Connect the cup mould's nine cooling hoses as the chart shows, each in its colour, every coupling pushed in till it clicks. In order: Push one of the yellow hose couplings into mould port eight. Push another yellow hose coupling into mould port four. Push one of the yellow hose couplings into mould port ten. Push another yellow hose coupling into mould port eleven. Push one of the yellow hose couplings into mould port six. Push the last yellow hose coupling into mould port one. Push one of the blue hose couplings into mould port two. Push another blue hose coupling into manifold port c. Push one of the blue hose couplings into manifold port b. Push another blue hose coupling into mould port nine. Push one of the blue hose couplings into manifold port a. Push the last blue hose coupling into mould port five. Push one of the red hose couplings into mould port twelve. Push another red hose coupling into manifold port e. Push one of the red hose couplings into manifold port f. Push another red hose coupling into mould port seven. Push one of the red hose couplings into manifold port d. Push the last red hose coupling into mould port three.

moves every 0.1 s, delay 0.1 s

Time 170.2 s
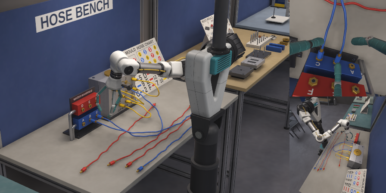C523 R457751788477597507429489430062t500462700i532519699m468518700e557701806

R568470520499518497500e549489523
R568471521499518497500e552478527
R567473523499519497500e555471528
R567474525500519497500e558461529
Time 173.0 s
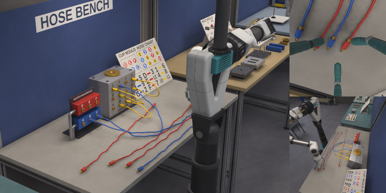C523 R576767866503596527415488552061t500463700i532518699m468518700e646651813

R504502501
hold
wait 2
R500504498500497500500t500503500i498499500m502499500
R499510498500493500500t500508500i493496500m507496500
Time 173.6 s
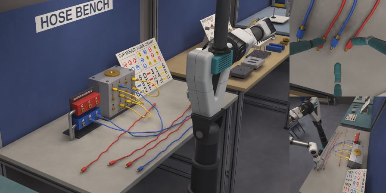C523 R577768867503596528416488553061t500463700i532518699m468518700e646651813

R499520498500490500500t500512500i490494500m510494500
R498527499500488500500t500510500i490494500m510494500
R498528499500490501500t500511497i487493496m513492496
R499526499500493501500t500502500i499500500m501499500
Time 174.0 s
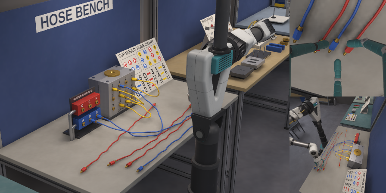C523 R577773867501596528412488546038t500475700i522513699m478513700e646653813

R500520499t500505499i495497499m506497499
R500514498t500516495i480489493m520489493
R500508498t500498501i502501501m498501501
Rt500491503m490506503
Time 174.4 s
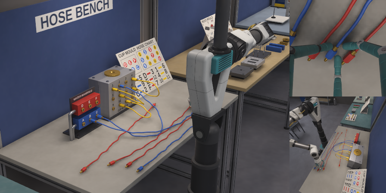C523 R576781867499596528409487540006t500488696i505503694m493506696e644657814

Rt500488504i514508505m485506504
Rt500495501i504502501
Rt500495501i503501501m499500500
hold
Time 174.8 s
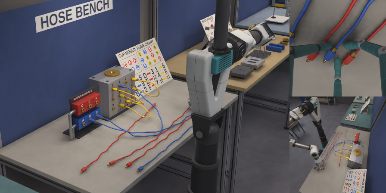C523 R576781867499596528409487540031t500480699i517510699m479512700e644658814

Ri503502502m502499500
Rt500500501i500500501m502499500
R501502498t500503501i497498501m504498500
Rt500504500m504498500
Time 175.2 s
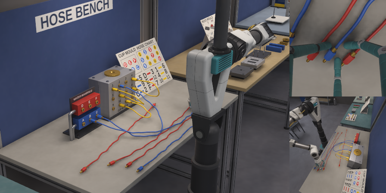C523 R576781867499596528409487540029t500479699i517510699m481511699e644658814

R500503499t500505500i496497500m504498500
R500503499t500505500i496497500m504498500
Rt500504500m504498500
Rt500504500i497498500m504497500
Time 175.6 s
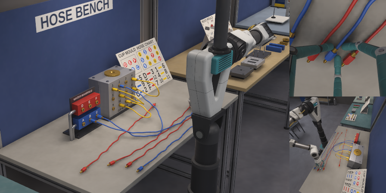C523 R576781867499596528409487540018t500485699i512508699m486508699e644658814

Rt500499501i497498501m500499500
Ri497498500
Rt500498500i496497500
Ri495497500
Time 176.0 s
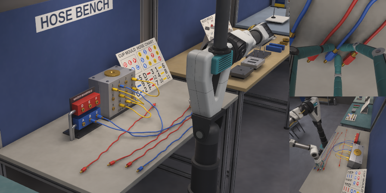C523 R576781867499596528409487540015t500486699i509506700m486509700e644658814

hold
Ri496497500
Ri495496500
R501500498t500498501
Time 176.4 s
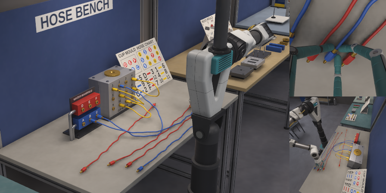C523 R576781867499596528409487540012t500485699i505504700m486508700e644658814

R500489497500500499500t500499501i498498499m502499500
R498476493501499499500t500516494i479486488m523487490
R491467477503495496500t500533485i460476473m542476476
R483465459505490493500t500535483i460475471m540477475
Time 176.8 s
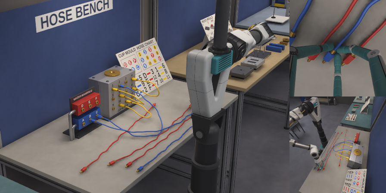C523 R576778866499596528409488540002t500487698i500501698m493504697e645655813

R474474441507485490500t500530487i463478476m533481481
R470483433508482488500
R466490429508481487500
R464494428508480486500
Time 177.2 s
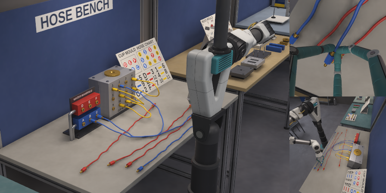C523 R569771851504594535403495525000t500488698i500501698m494503696e644659814

R463495430508480485500
R461495432508480484500t500534484i459476472m537479477e464570502
R461495434508480484500t500533485i460476473m537479478
R460495436507481483500t500530487i464478476m533481481
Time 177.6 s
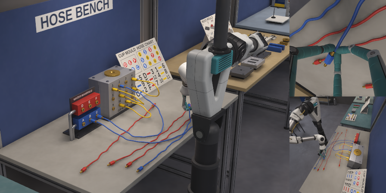C523 R559770831510590543400509504000t500488698i500501698m494503696e634679815

R460495438507481483500
R461496441506482483500e433560493
R467496450505484485500e431528505
R474497460504488488500e432497518
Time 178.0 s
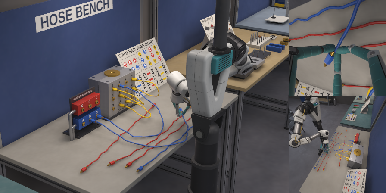C523 R547769813515584552404526486000t500488698i500501698m494503696e615699813

R481497471503491490500e435475525
R485497477503493492500e438467524
R487498478502493492500t500534484i459476472m538479477e438466520
R483498471502491489500t500538481i455473467m542476472e421464514
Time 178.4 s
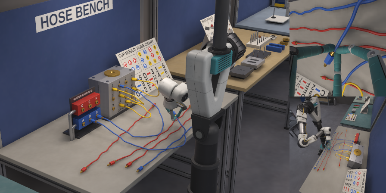C523 R541768805518581556409535478000t500488698i500501698m494503696e599695818

R476497462503488486500t500535483i458475470m539478475e400462504
R469497457504486483500t500539480i454473465m543476471e385462491
R464496456505485480500t500542478i451471462m546474468e384467477
R461496461506485479500e391469466
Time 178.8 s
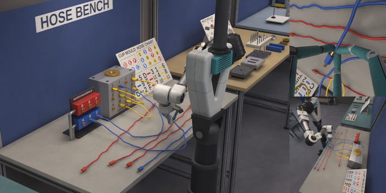C523 R533768793521576561419549467000t500488698i500501698m494503696e562683818

R458496469506485478500e402469459
R454497483506486478500t500541479i452472463m545475469e413465456
R449499497506487478500t500537482i457474469m541477474e423461454
R444500513506488479500t500533485i461477473m537480478e435461455
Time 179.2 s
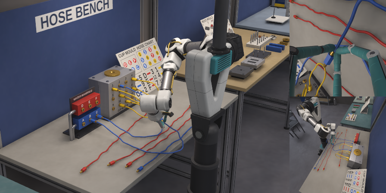C523 R521766785527566570438568460000t500488698i499501697m494502696e533673805

R439501525506488481500e450469460
R437501534505488485500t500537481i457474468m542477473
R438503540504487489500t500541478i452472462m546474468
R441504545502487493500t500542478i452471462m547474468e493498492
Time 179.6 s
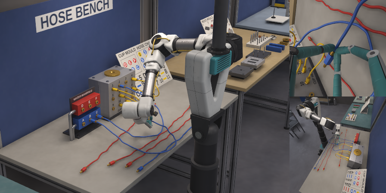C523 R505766792531556577456580459001t500488698i499500697m494503696e521666796

R444505549501487497500
R450504552501489499500
R457504553501492500500
R465503548
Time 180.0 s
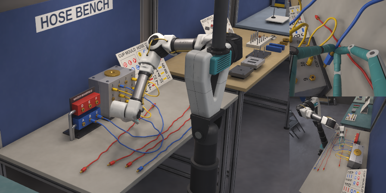C523 R488768806524553581467583455000t500488698i499500697m494503696e519666793

R475503540500497500500t500541479i453472464m546474469e511510509
R484501527t500537482i457475469m542477474e511512509
R492500515t500533485i462477474m537480478e510510508
Rt500530487i465479477m533482481e504505503
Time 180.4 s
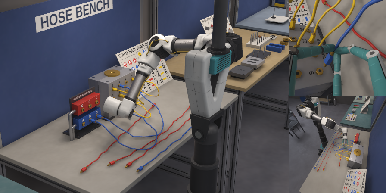C523 R478769821521553582469583454001t500488698i499500697m494503696e521669795

R499498501501499501500
hold
hold
hold
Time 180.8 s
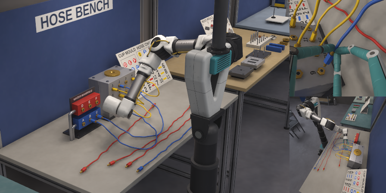C523 R477769822520553582469583454002t500488698i499500697m493503697e522669796

hold
hold
hold
hold
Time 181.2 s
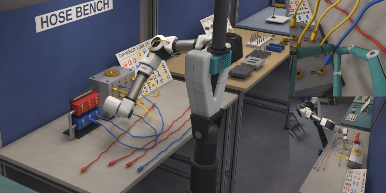C523 R477769822520553583469583454001t500488698i499500697m493503697e522669796

hold
hold
R493502503499505498500
R487504506498509497500
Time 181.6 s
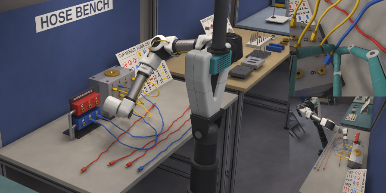C523 R477769822520553582469583454001t500488698i499500697m493503697e522669795

R483504509498509497500
R483503508
R486500507
R488499506e498509494
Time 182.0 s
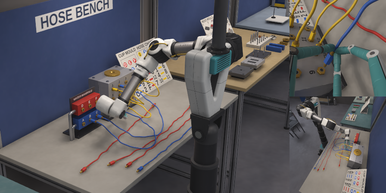C523 R473771824528554580468583455001t500488698i499500697m493503697e519673791

R489498506e500511496
R488498507e502512497
R488497508
R487498508
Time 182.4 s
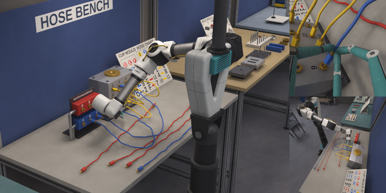C523 R470771826529554579467583455001t500488698i499500697m493503697e519675790

R486497509t500534484i461476472m539479477
R486497509t500538481i456474467m543476472
R485495510t500542478i452471462m547474467
R485495510e499506495
